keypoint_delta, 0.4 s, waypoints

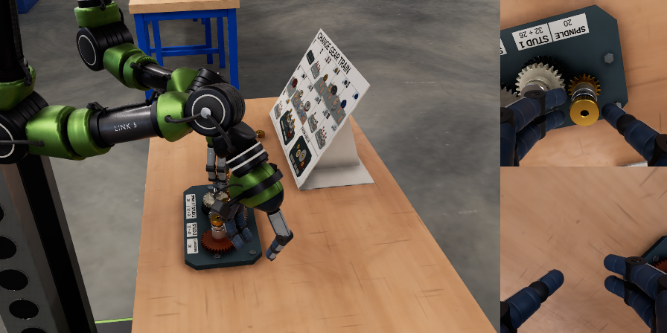R 0 539 614, 0 100 0, -79 0 61, 38, tips 0 -28 145, 12 27 146, -12 27 147. L -75 613 949, 0 100 0, 20 0 98, 33, tips 0 26 146, 12 -24 147, -12 -25 147. Base. Camera 698, -1 53 85, 100 2 0

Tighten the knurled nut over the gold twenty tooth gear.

R500500500503500498496500503t500500500i500500500m500500500 L500500500498500490502500510t500495500i500505500m500505500
